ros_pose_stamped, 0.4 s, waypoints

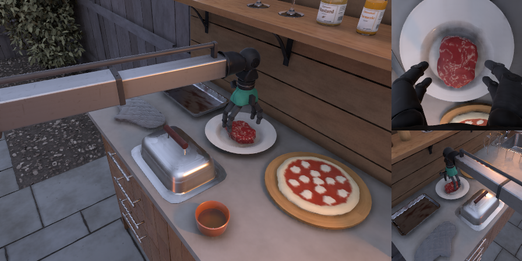R 899 613 65, 0 0 -100, 82 58 0, 108, tips 19 -62 147, 18 62 147, -18 62 147, -18 -62 146. Camera 871 -267 656, -13 80 -59, 99 16 0
pose: {position: {x: 0.8992, y: 0.6126, z: 0.0650}, orientation: {x: 0.461, y: 0.887, z: 0.000, w: 0.000}}
gripper: {position: 0.1076}
thumb: {thumb_x: 0.0186, thumb_y: -0.0621, thumb_z: 0.1471}
index: {index_x: 0.0184, index_y: 0.0616, index_z: 0.1465}
middle: {middle_x: -0.0184, middle_y: 0.0624, middle_z: 0.1468}
ring: {ring_x: -0.0184, ring_y: -0.0620, ring_z: 0.1463}

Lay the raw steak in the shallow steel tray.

pose: {position: {x: 0.8989, y: 0.6130, z: 0.0438}, orientation: {x: 0.461, y: 0.887, z: 0.000, w: 0.001}}
gripper: {position: 0.1080}
index: {index_x: 0.0184, index_y: 0.0619, index_z: 0.1464}
middle: {middle_x: -0.0184, middle_y: 0.0624, middle_z: 0.1462}
ring: {ring_x: -0.0184, ring_y: -0.0625, ring_z: 0.1470}
